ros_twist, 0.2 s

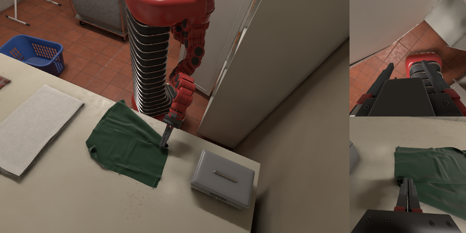R -279 -722 936, -56 -51 -66, -67 74 0, 2. L 407 169 697, 0 0 -100, 0 -100 0, 80. Camera -451 -1032 1750, 29 45 -84, 92 -38 12

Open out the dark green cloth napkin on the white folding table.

right_twist: {linear: {x: -0.075, y: -0.033, z: 0.108}, angular: {x: -0.05, y: 0.04, z: -0.10}}
right_gripper: {position: 0.003}
left_twist: {linear: {x: 0.000, y: 0.000, z: 0.000}, angular: {x: 0.00, y: 0.00, z: 0.00}}
left_gripper: {position: 0.080}
